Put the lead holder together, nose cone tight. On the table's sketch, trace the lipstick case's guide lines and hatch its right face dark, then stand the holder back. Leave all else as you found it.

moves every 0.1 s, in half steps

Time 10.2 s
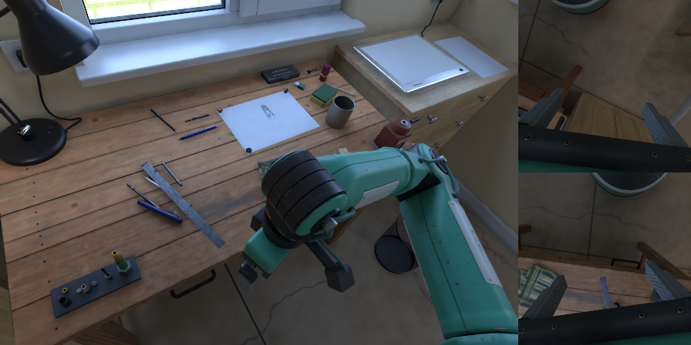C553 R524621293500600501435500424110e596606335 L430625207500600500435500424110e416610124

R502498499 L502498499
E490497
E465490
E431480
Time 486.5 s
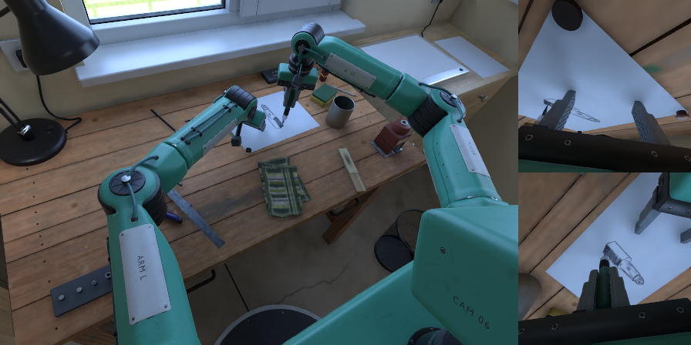C553 R547653431500600500400500502014e627608386 L519672426522582553408500538079e463620316

R488490488
R478492483
R480498485
R489502492
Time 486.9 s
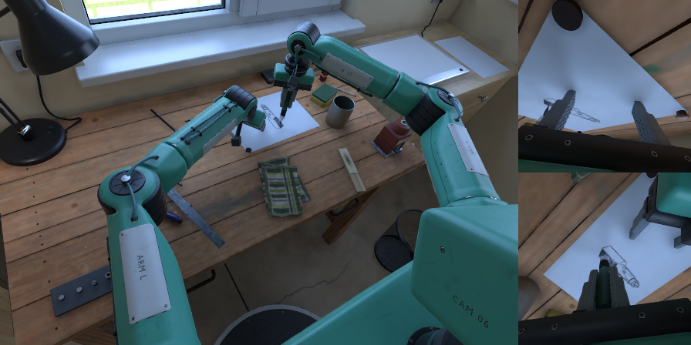C553 R544652429500600500400500502014e625608386 L519672426522582553408500538079e463620316

R496506497
R500506498
hold
R502502500
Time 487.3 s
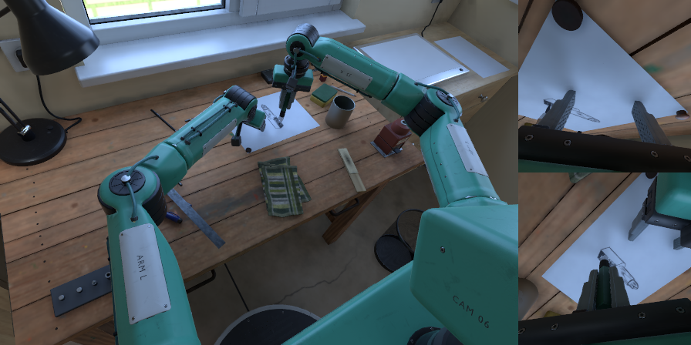C553 R543653429500600500400500502014e625608386 L519672426522582553408500538079e463620316

R505502505
R509502507
R511502508
R511504508
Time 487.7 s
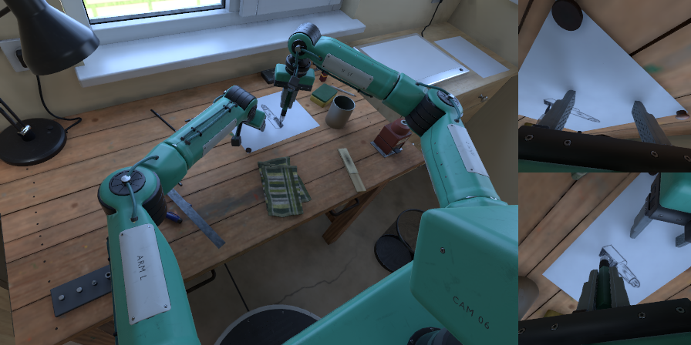C553 R545653430500600500400500502014e626608386 L519672426522582553408500538079e463620316

R511504508
R511504508
R509504505
hold
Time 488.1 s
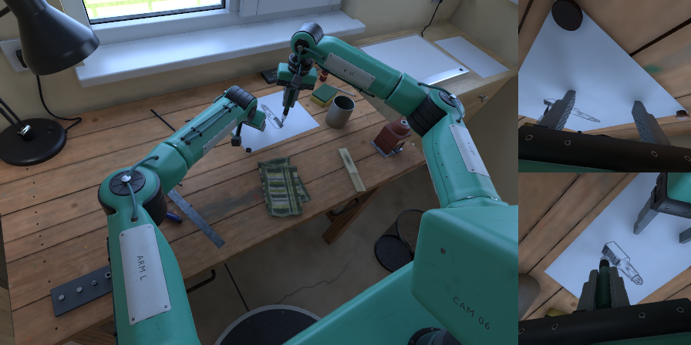C553 R546653432499600500400499502014e627608386 L519672426522582553408500538079e463620316

R502498500
R498492498
R486490488
R477492480
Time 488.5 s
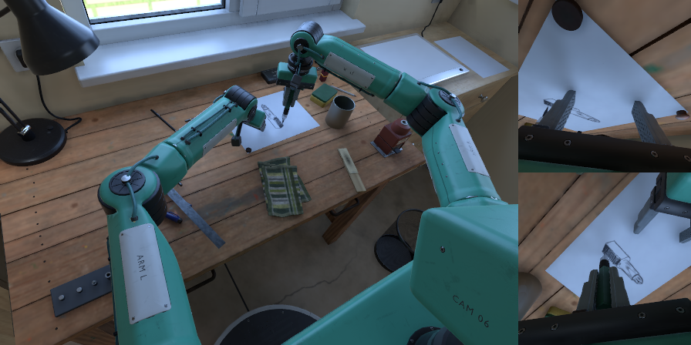C553 R546652431500600500400500502014e626608386 L519672426522582553408500538079e463620316

R480498483
R491502493
R496506497
R500506498
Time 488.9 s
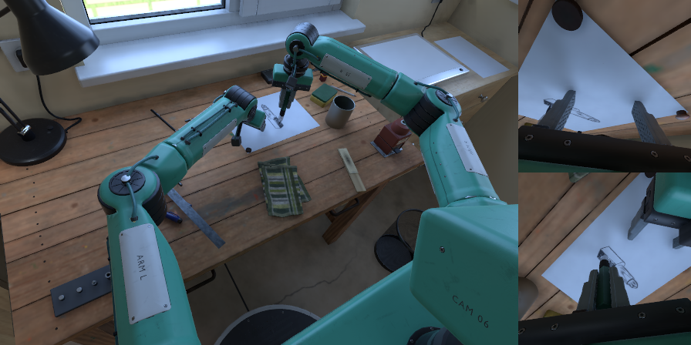C553 R543653429500600500400500502014e625608386 L519672426522582553408500538079e463620316

hold
R502502498
R506502503
R511502506
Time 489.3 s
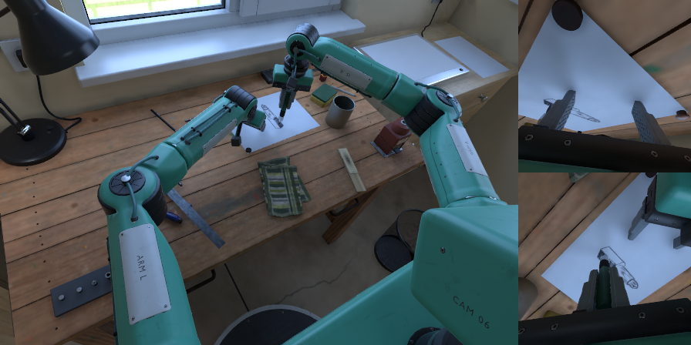C553 R543653429500600500400500502014e625608386 L519672426522582553408500538079e463620316

R513502508
R513504508
R511504508
R511504508
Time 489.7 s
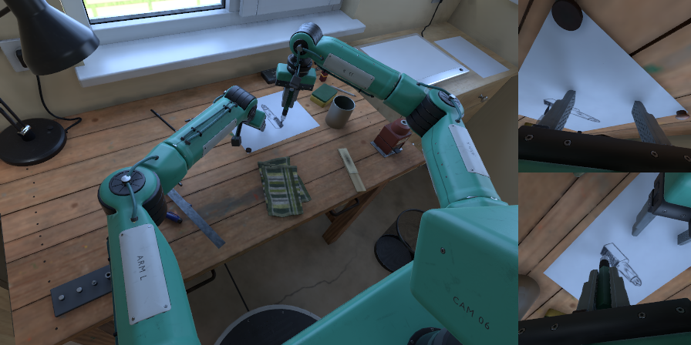C553 R546653431499600500400499502014e627608386 L519672426522582553408500538079e463620316

hold
hold
R502498500
R498492498
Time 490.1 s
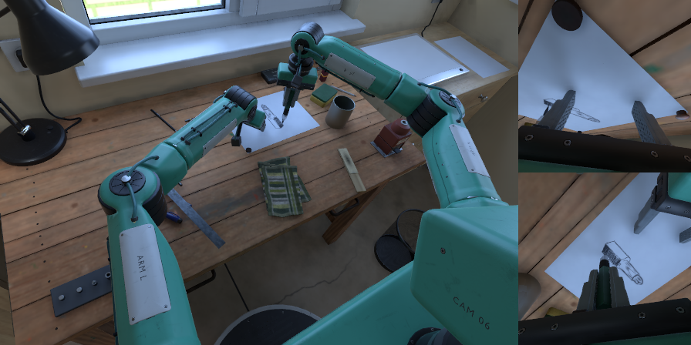C553 R547653432500600500400500502014e627608386 L519672426522582553408500538079e463620316

R487490490
R476492482
R480498485
R489502490
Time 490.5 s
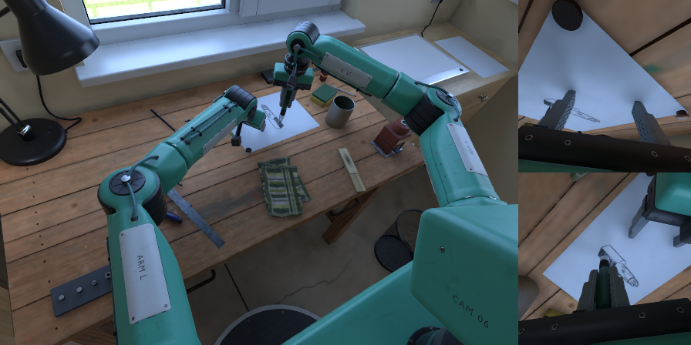C553 R543652430500600500400500502014e625608386 L519672426522582553408500538079e463620316

hold
hold
R498498498
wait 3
R500502498
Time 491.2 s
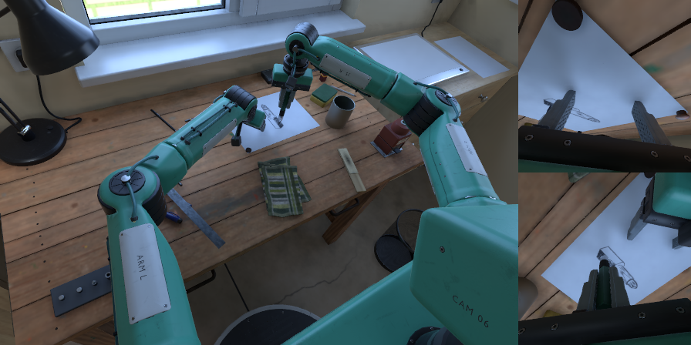C553 R543653429500600500400500502014e625608386 L519672426522582553408500538079e463620316

R500506500
R502504500
hold
R508504503
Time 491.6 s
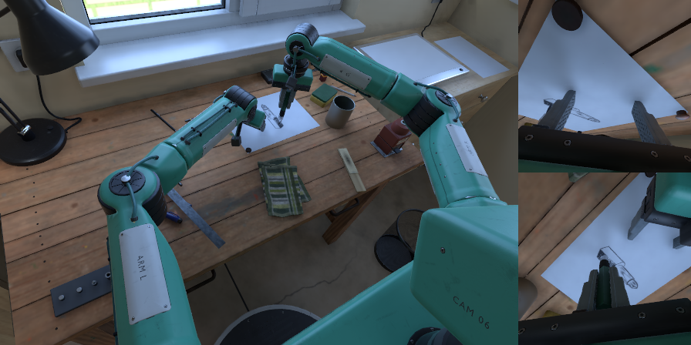C553 R543653429500600500400500502014e625608386 L519672426522582553408500538079e463620316

R511504508
R513504508
R513502508
R513502508
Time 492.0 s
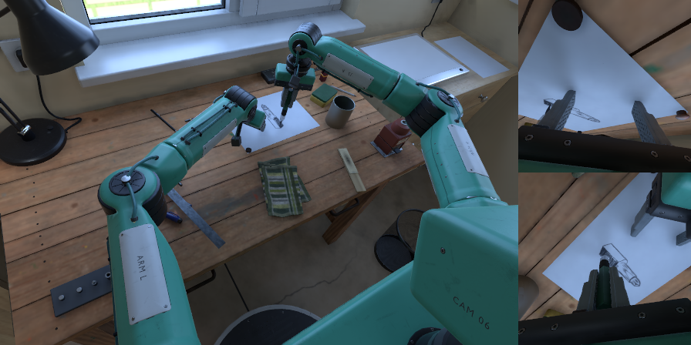C553 R545653431499600500400499502014e626608386 L519672426522582553408500538079e463620316

R511504506
R508504503
R504502501
R502496500
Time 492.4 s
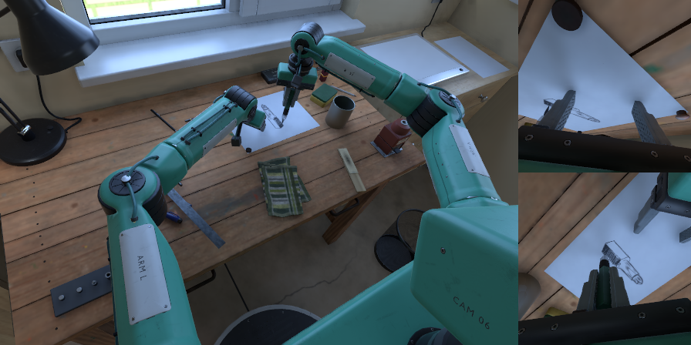C553 R546653432499600500400499502014e627608386 L519672426522582553408500538079e463620316

R499492496
R488490488
R478492483
R480498487
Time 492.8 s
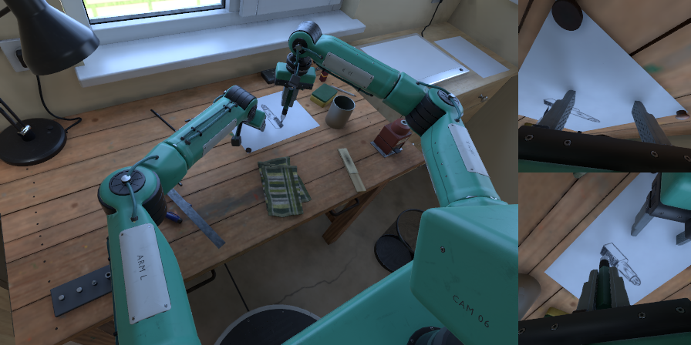C553 R544652430500600500400500502014e625608386 L519672426522582553408500538079e463620316

R489502492
R497506495
R498506498
R500504500
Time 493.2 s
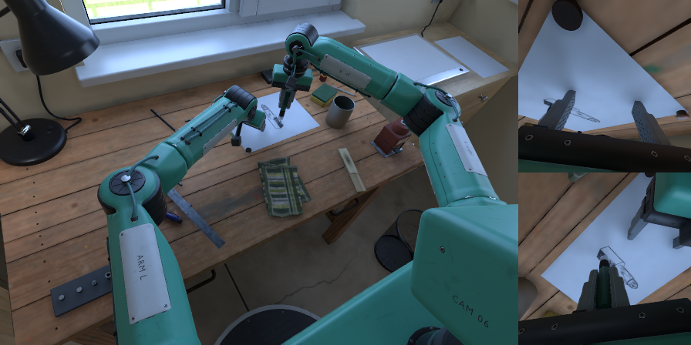C553 R543653429500600500400500502014e625608386 L519672426522582553408500538079e463620316

R502502500
R506502503
R511502506
R513502508
